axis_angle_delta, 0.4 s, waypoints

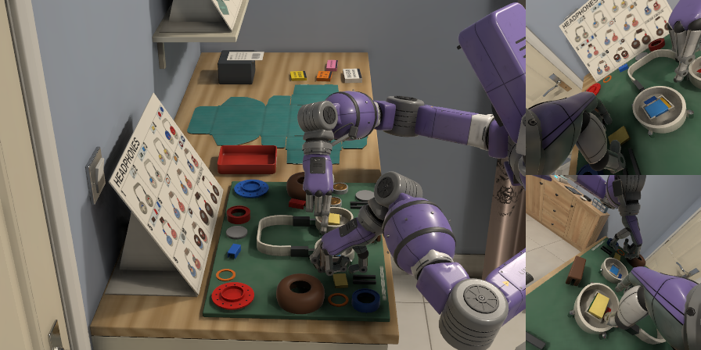R 544 -57 38, 0 0 -100, 0 100 0, 23, tips 16 34 125, 15 101 125, 6 44 74, -10 40 66. L 508 155 32, 0 0 -100, -100 -9 0, 20, tips 16 -23 107, 17 -71 108, 6 -43 74, -10 -40 66. Base. Camera 537 1467 988, 8 -87 -48, -100 -8 -3

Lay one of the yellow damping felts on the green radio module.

right position: 0.0 0.0 0.0; gripper: 1.7; thumb: 0.0 0.4 -0.1; index: -0.1 -0.2 0.0; middle: 0.0 0.0 0.0; ring: 0.0 0.0 -0.1
left rotation: -0.11 -0.26 -0.96 0.2; gripper: 1.9; thumb: 0.0 0.0 0.0; index: 0.0 0.0 0.0; middle: 0.0 0.0 -0.1; ring: 0.0 0.0 0.0
base: 0.0 0.0 0.0
